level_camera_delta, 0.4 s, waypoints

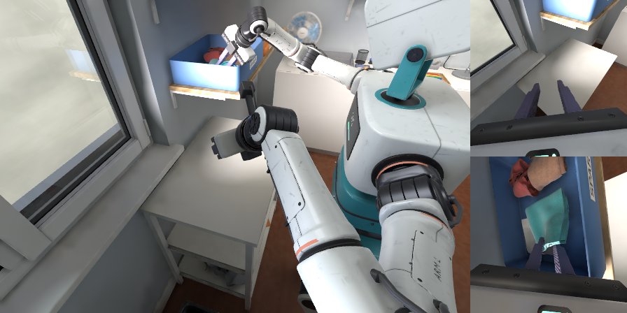R -65 354 950, -51 73 44, 56 68 -48, 24. L -35 383 475, -35 67 65, 88 0 48, 44. Base. Camera 1545, -2 66 75, 100 2 0

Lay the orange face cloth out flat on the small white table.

R504487481496483494500 L500500500 B500500500
